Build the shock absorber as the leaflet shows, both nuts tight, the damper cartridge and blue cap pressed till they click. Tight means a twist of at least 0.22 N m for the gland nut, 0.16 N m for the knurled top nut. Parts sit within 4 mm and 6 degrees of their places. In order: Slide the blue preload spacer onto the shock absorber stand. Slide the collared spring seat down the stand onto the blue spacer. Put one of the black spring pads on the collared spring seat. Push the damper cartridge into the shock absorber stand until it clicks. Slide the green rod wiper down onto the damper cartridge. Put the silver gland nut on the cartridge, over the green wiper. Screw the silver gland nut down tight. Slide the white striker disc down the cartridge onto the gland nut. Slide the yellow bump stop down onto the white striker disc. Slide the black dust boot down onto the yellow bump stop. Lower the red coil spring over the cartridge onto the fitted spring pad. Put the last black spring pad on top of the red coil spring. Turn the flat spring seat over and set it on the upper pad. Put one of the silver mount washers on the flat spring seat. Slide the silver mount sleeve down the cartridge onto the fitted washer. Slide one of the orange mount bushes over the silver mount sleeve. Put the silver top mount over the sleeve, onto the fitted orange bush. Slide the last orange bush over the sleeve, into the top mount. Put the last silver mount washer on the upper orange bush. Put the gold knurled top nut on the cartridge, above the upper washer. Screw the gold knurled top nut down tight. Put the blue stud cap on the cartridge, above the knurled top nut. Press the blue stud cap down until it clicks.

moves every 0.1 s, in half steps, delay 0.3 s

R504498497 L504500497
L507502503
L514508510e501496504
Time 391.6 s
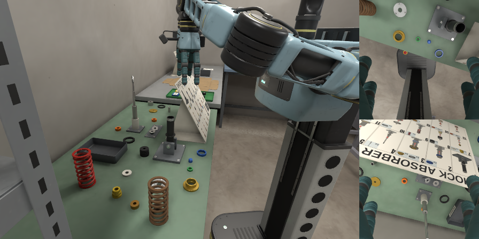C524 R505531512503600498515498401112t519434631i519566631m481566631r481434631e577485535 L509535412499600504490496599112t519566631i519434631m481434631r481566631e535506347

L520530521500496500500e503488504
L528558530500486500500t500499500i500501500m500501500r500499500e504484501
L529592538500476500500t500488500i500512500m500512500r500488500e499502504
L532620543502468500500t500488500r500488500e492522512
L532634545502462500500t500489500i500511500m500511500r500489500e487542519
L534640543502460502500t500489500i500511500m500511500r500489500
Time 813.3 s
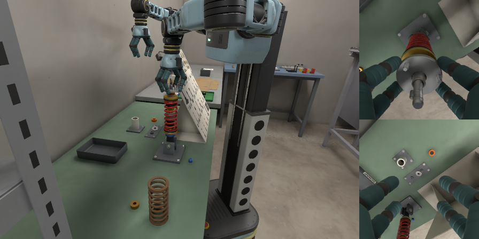C524 R452530522500600503575498566048t519468631i519532631m481532631r481468631e484483588 L493554440503600503576496565043t519529631i519471631m481470631r481529631e525489374

Lr500507500
Lt499503500i500496500
hold
hold
hold
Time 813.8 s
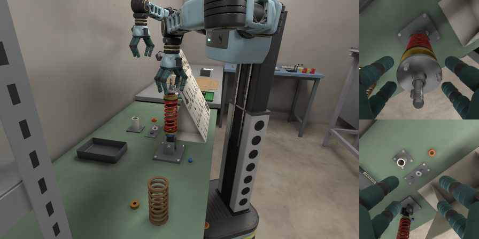C524 R452530522500600503575498566048t519468631i519532631m481532631r481468631e484483588 L493554440503600503576496565063t518539631i519460631m481460631r481539631e525489374

hold
R506508502 L504482498
R510520506 L504462496
R514552514500492500500e514510514 L506434492
R516582518500484500500 L506412484500498500500
R516612520500472500500 L508394468500496500500
R514630518500464500500 L511386448
R514642516500460502500 L515396422500496498500
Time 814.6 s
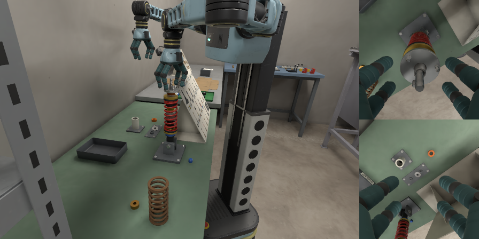C524 R453534523500600503574498568048t519468631i519532631m481532631r481468631e485484589 L493548439502600503576496565063t518539631i519460631m481460631r481539631e526486373

R514646514500458502500 L519414398500494498500e591476455
R516648514500458502500 L523442378500494498500
R516650516500458502500 L526466364500494498500
R518652516498458502500e486530486 L528490360
R516654518498458502500 L528506358498494500500
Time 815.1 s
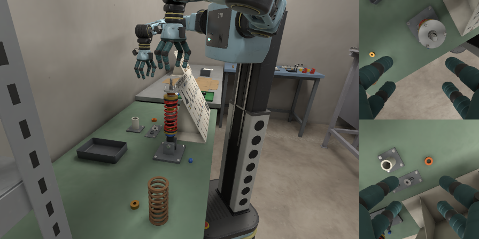C524 R454561526499600503555498583048t519468631i519532631m481532631r481468631e487490592 L495528426502600504573496568063t518539631i519460631m481460631r481540631e537479367

R516652518498458502500 L528518358498494500500
R516650516500458502500 L528524358498494500500
R514638514500460502500 L528526366498494498500
R512626512500462502500 L527524378
R510602510498470502500 L523520400
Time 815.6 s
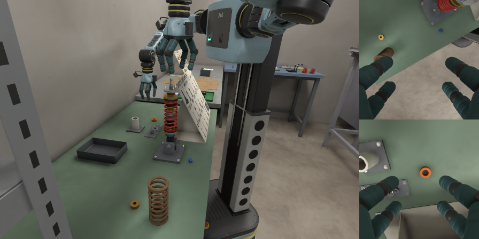C524 R456594530499600502527498596048t519468631i519532631m481532631r481468631e483499587 L500528397502600505571495571063t518539631i519460631m481460631r481540631e565484359

R508578508498476502500 L517512424498498500500
R506548506 L511506452
L506502476498498500500
hold
hold
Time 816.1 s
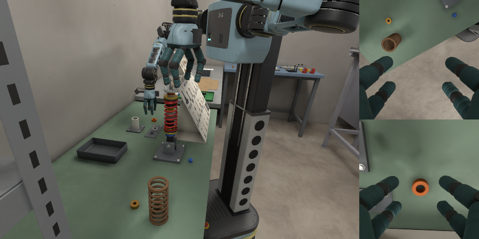C524 R458613531498600502508498600048t519468631i519532631m481532631r481468631e479506581 L504531378502600504569495572063t518539631i519460631m481460631r481540631e577487359

hold
hold
R502514500
R500530502
R500544502e486520474
R500548500
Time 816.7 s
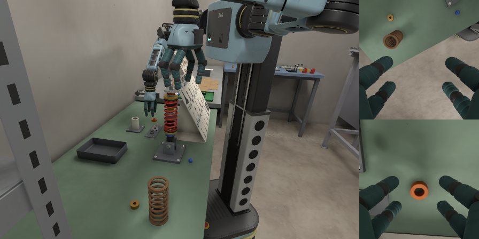C524 R458615532498600502506499600048t519468631i519532631m481532631r481468631e479507581 L504531376502600504569496573063t518539631i519460631m481460631r481540631e577488359

R502544500 L502500500
R502534502
R502522502
hold
hold
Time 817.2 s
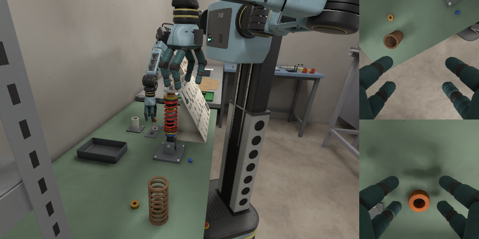C524 R457624532498600502506498600048t519468631i519532631m481532631r481468631e477511576 L504531376502600504569496572063t518539631i519460631m481460631r481540631e577488359

hold
hold
Rt500512500i500488500m500488500r500512500
hold
Rt500508500i500492500m500492500r500508500
Rt500507498i500489497m500490497r500510497
